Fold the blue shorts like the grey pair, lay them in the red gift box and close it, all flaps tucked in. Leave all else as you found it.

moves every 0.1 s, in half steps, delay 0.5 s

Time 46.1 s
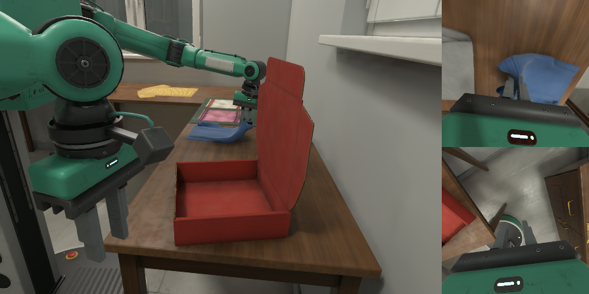C523 R468562315501600500465500406030e389496266 L521585510488599502401488510008e447521561

L439482506497500478500
L436486507497500480500
L438492508497500480500
L440500506497500478500
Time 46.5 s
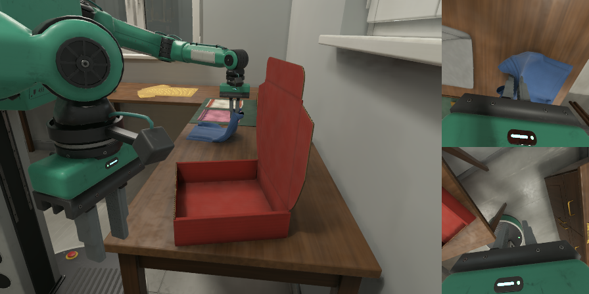C523 R468562315501600500465500406030e389496266 L511577511505600500401505510008e435517572

L440506506497500480500
L444512508498500480500
L449516505498500480500
L454518505498500480500
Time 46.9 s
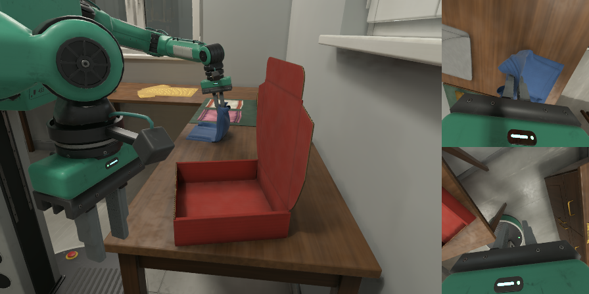C523 R468562315501600500465500406030e389496266 L498573512521598498403521510008e419513581

L458520506498502482500
L462522506497502484500
L467522503499500485500
L471522503498500487500
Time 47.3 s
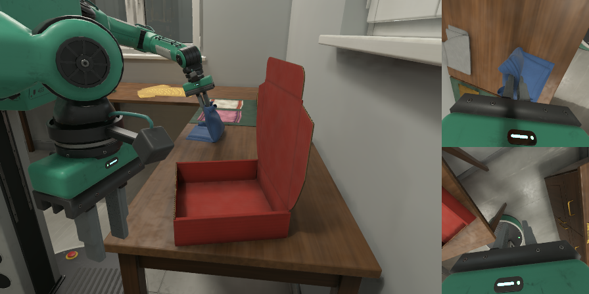C523 R468562315501600500465500406030e390496266 L486575514536593497407537509008e405509587

L478520503498500489500
L483516500500500489500
L489510500500500494500
hold
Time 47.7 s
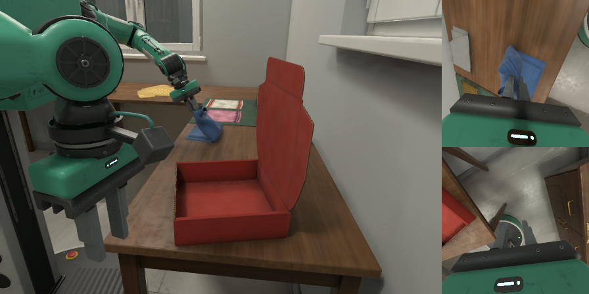C523 R468562315501600500465500406030e390496266 L477580515548587495413549509008e396505589

hold
hold
hold
hold
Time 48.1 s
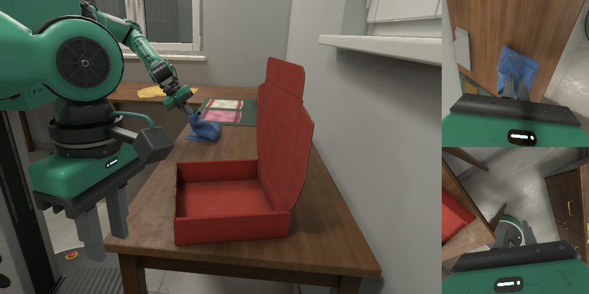C523 R468562315501600500465500406030e390496266 L473584515555583495417556509008e393504589

L496502501499500491500
L493506502498500482500
L491510501497500478500
L491510501498500476500
L490512503497500471500
L490514503496500469500
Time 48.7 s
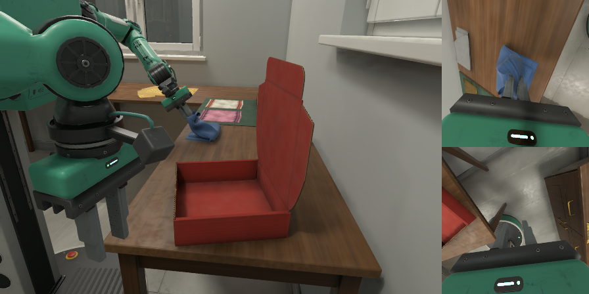C523 R468562315501600500465500406030e390496266 L473585515556583494418556509008e393504589

L491514501497500467500
L493514502497500467500
L494514500497500467500
L496512501497500467500
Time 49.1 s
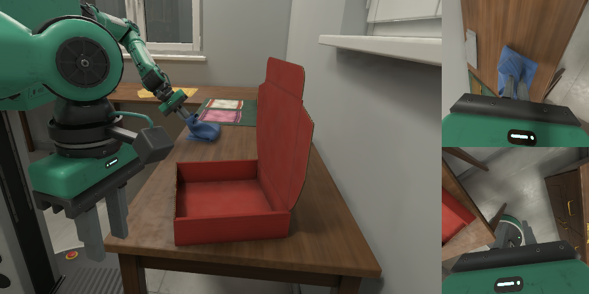C523 R468562315501600500465500406030e390496266 L471588516571570493431572507008e390504590

L496510501498500470500
L495510502499500472500
L497510501498500476500
L498506499498500482511
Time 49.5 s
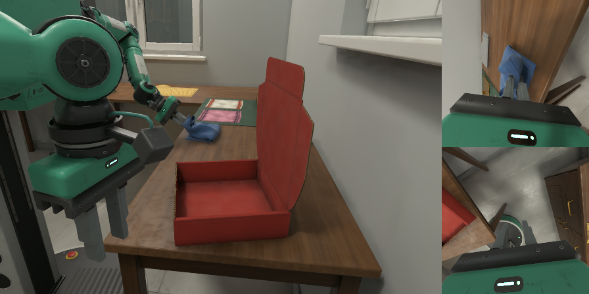C523 R468562315501600500465500406030e390496266 L470591516584553491447585505008e390509589

L498498499500500489500
L500490500499500496511
L502488501500500500500
L502488501500500500510
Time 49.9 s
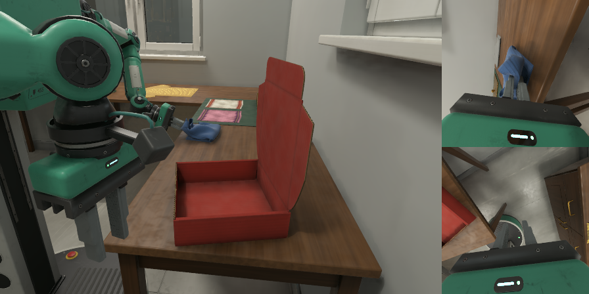C523 R468562315501600500465500406030e390496266 L469594516594533491467594503007e391517588

L502488501
L502486501500500500510
L502486501
L502488501
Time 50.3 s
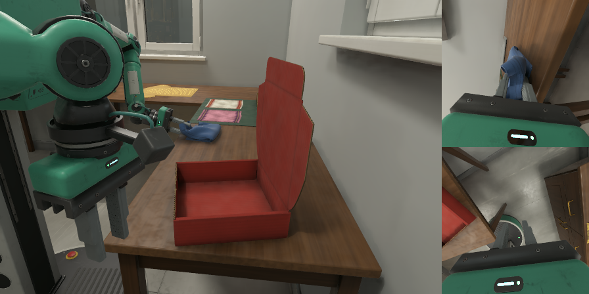C523 R468562315501600500465500406030e390496266 L469593516596527490473596502030e391518587

hold
L500496500
hold
hold
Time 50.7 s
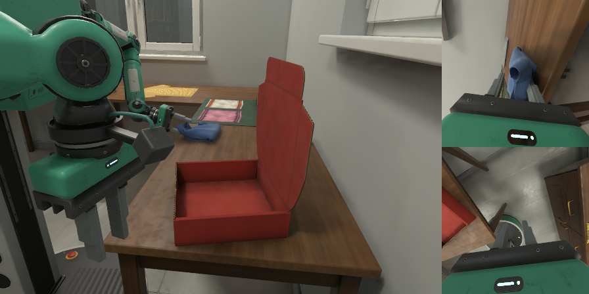C523 R468562315501600500465500406030e390496266 L470590516596527490473596503050e390516588

hold
hold
hold
L498500499
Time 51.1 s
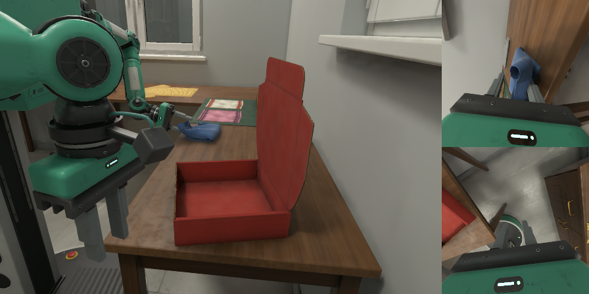C523 R468562315501600500465500406030e390496266 L470589516596527490473596503050e390515588

hold
L498498499
L498498499
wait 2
L487500502500500500495
L478502503502500501490
L474502501
L473504503500500500494
L473506503
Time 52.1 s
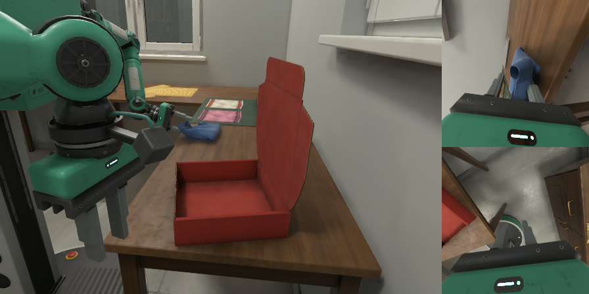C523 R468562315501600500465500406030e390496266 L470589516596527490473596503050e390516588

L475506504500500500493
L475504504
L474504501500500500496
L474504501
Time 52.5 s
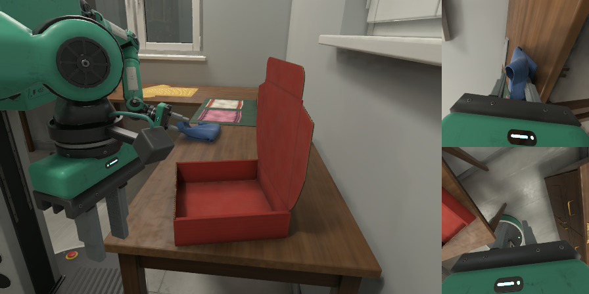C523 R468562315501600500465500406030e390496266 L466590516596528490472596503034e389515588

L476504502
L476502502
L476500502
L476498502
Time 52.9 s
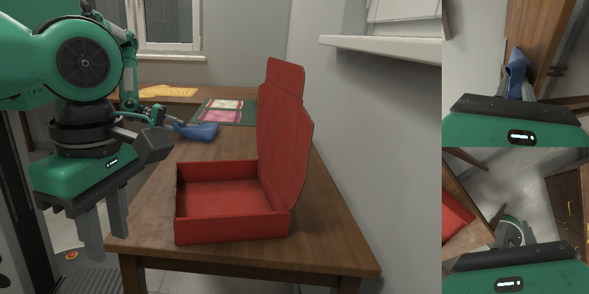C523 R468562315501600500465500406030e390496266 L461591517596528490472596503023e388514588

L476498502500500500504
L476498502
L478498503500500500497
L484500503
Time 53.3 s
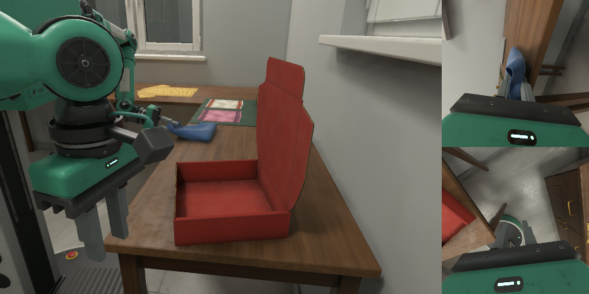C523 R468562315501600500465500406030e390496266 L456592517596528490472596503023e387513589

hold
hold
L500498500
hold
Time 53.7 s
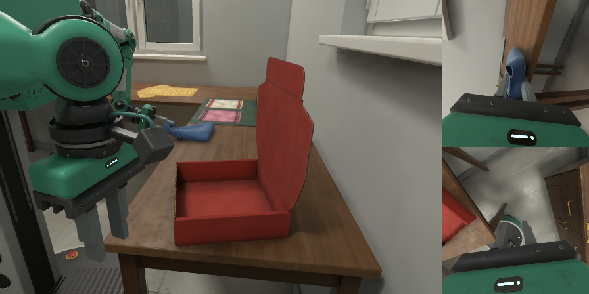C523 R468562315501600500465500406030e390496266 L451592518595528490472596503026e385512589

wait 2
L502496501500500511509
L504494499502500524517
L504492499503500529500
L507492498502500530503
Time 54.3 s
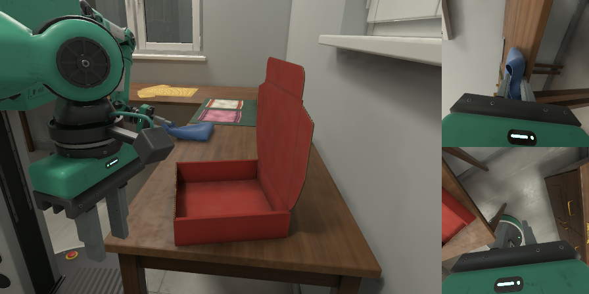C523 R468562315501600500465500406030e390496266 L450592518595528490472596503024e385512589

L506496500502500530500
L504500499503500529500
L503500499503500529500
L503502499502500530500
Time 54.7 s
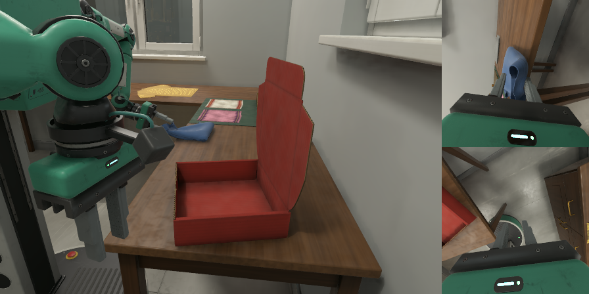C523 R468562315501600500465500406030e390496266 L451591518590542491459591504041e385506590

L502502501504500531500
L502504501505502529500
L502504501503500529500
L502504501502500530500
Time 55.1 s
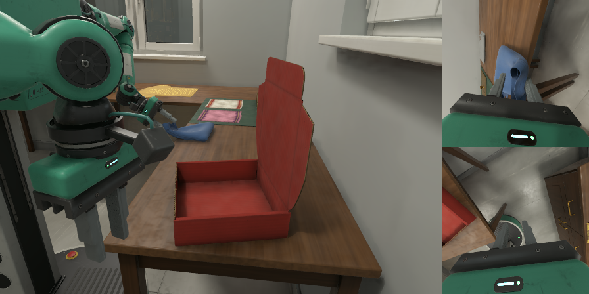C523 R468562315501600500465500406030e390496266 L452591518579561492439579506044e384500590

L502504501502500530500
L500504500503500529500
L498502499500500517500
hold
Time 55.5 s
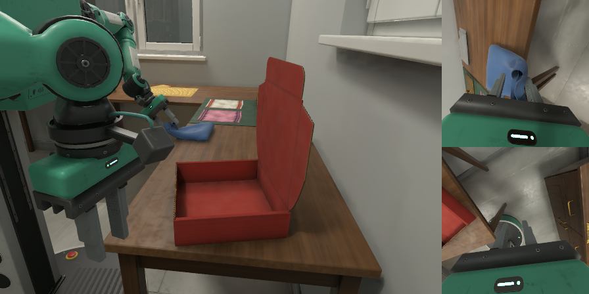C523 R468562315501600500465500406030e390496266 L453592518563577494423563508044e385498590

hold
hold
L498502499502498501491
L498504499502498501481
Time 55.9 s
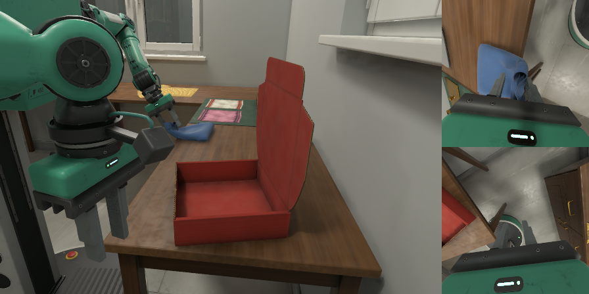C523 R468562315501600500465500406030e390496266 L454593518547588494412547509044e386499590

L496504501
L496504501500500500490
L496504501
L494504500501500498492
L491504501
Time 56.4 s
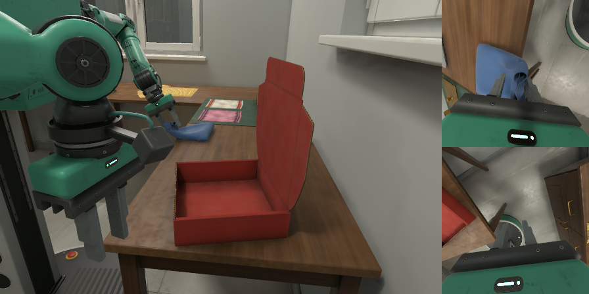C523 R468562315501600500465500406030e390496266 L453594518547588495412547509032e387500590

L491504501500500500500
L493502502
hold
hold
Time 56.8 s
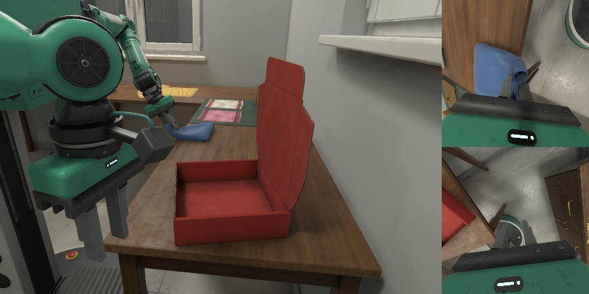C523 R468562315501600500465500406030e390496266 L453595518547588496412547509007e387501590

hold
hold
hold
hold
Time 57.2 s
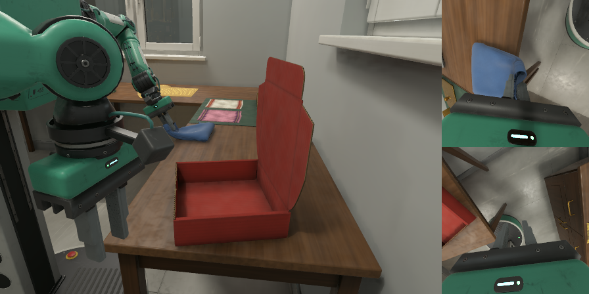C523 R468562315501600500465500406030e390496266 L452596518547588496412547509007e386500590

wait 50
L504484499501500498500
L511470498499500496500
L516464497498500493500
L518460498498500493500
L523454500499500491500
L529452497499502491500
L533454497499502491500
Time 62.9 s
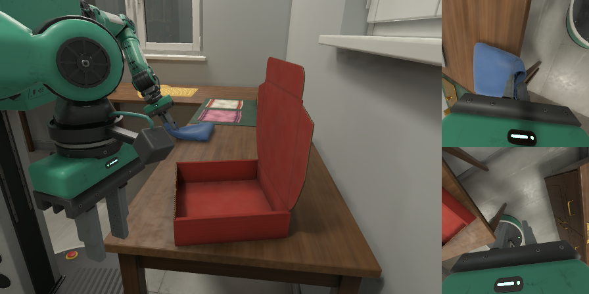C523 R468562316501600500465500406030e390496266 L453592518548588496413548509007e386499590

L539454497500500489500
L544454496500500489500
L546454495499500491500
L551458495498500493500
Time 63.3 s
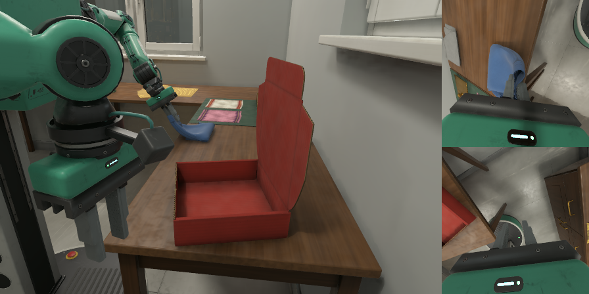C523 R468562315501600500465500406030e390496266 L458583517553585494416553509007e385495591

L555460494498500493500
L560466494499500491500
L559476495501500492500e536528496
L560486494500500494500
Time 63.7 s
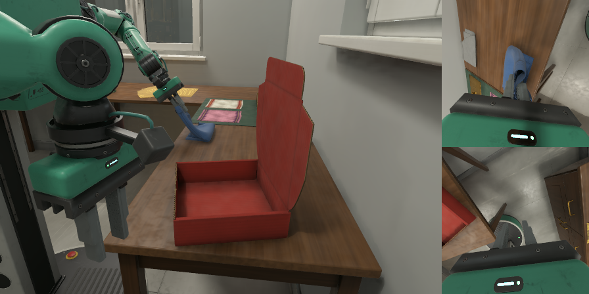C523 R468562315501600500465500406030e390496266 L468573516559581494420559509007e386496591

L560492494
L553496493
L549496494
L546496495
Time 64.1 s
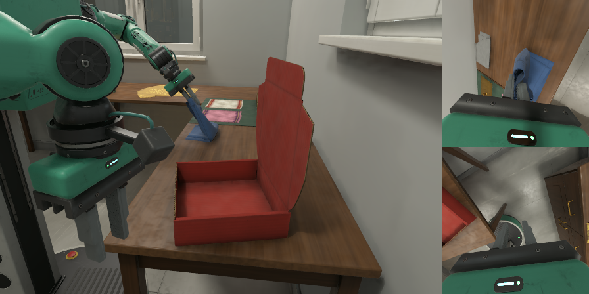C523 R468562316501600500465500406030e390496266 L481566515563577493423563508007e391501590

L544496496
L537498496
L529498497
L515498499
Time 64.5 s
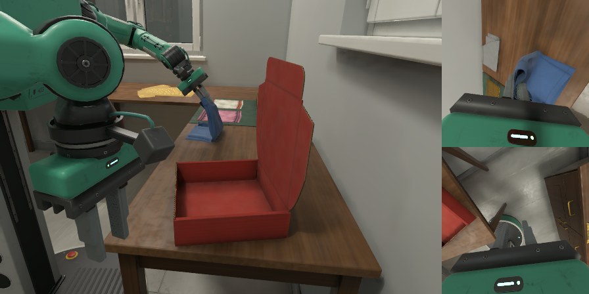C523 R468562315501600500465500406030e390496266 L494566513564577493424564508007e400508588

hold
hold
L498498499
hold
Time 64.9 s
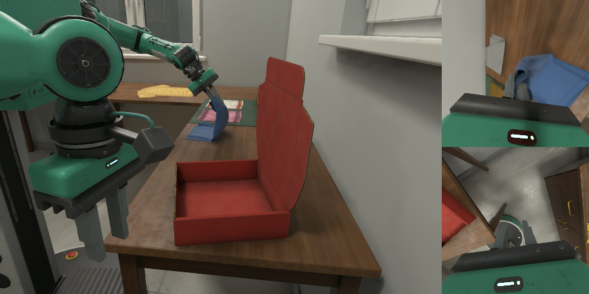C523 R468562315501600500465500406030e390496266 L503565512564577493424564508007e406513586

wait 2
L484498503499500497500
L471498503498500493500
L463498504500500489500
L458500504500500489500
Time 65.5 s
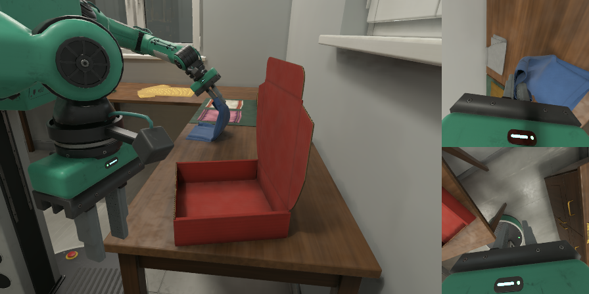C523 R468562315501600500465500406030e390496266 L503565512564577493424564508007e407513585

L455502507498500489500
L453504507498500487500
L449506505499500485500
L447508505497500484500
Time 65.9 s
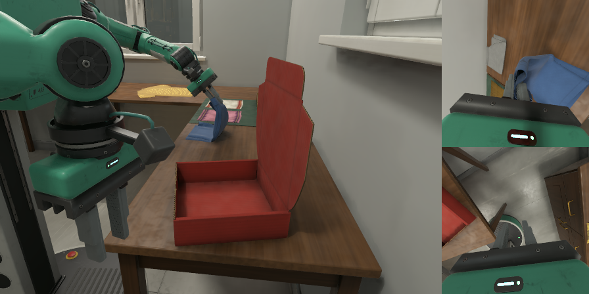C523 R468562315501600500465500406030e390496266 L498565513567574493427568508007e402510587

L447514507498500482500
L446520508498500480500
L444526508497500478500
L447532507498500476500
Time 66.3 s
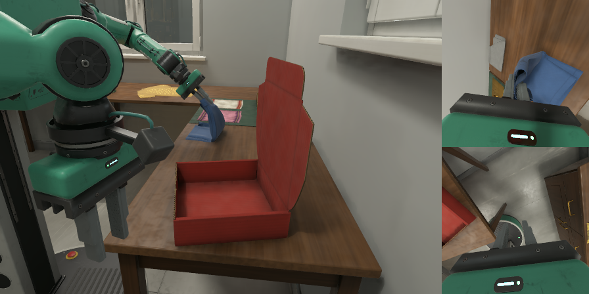C523 R468562315501600500465500406030e390496266 L488567514574566493434575507007e393504589

L449534505498500476500
L454536505497500478500
L458536504497500478500
L463536504497502478500
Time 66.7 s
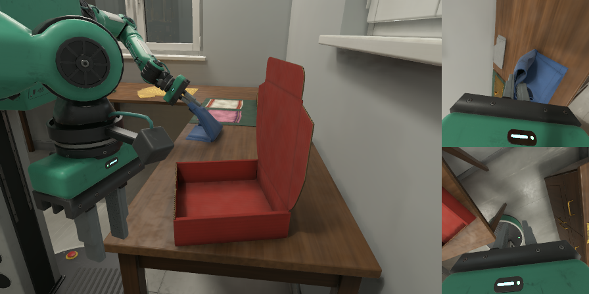C523 R468562315501600500465500406030e390496266 L476571516583555492446584505007e386499590

L465536503499502478500
L470536502499500478500
L474536501498500480500
L478536503498500482500
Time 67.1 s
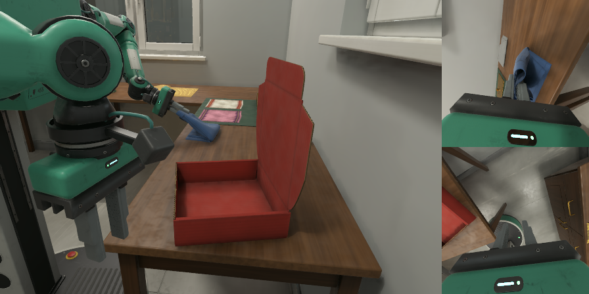C523 R468562315501600500465500406030e390496266 L466579517591539491461592503007e386502590

L482534502500500483500
L485530501499500485500
L489526500498498487500e510536489
L493522502499498491500
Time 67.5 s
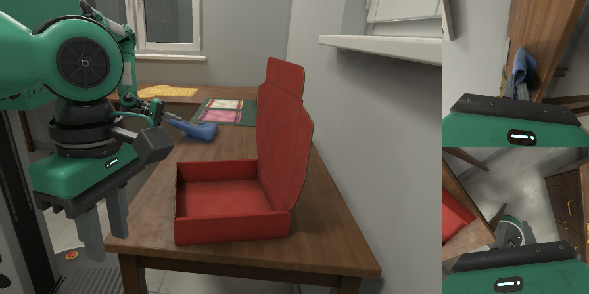C523 R468562315501600500465500406030e390496266 L460588517596525489476597502007e386512589

L496512501499500496500
hold
hold
hold
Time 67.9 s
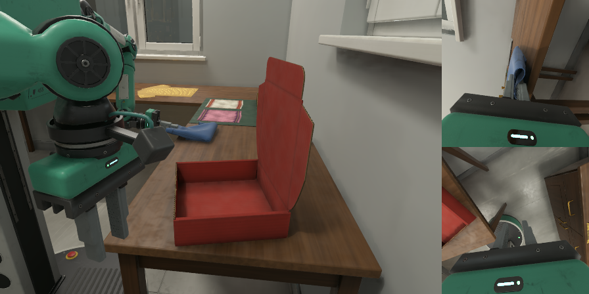C523 R468562315501600500465500406030e390496266 L456595518599513490487599501007e387521586

L502492501501498498500
L506486500
L509484499500496500500
L511486500500494500500
L511490500501494498500
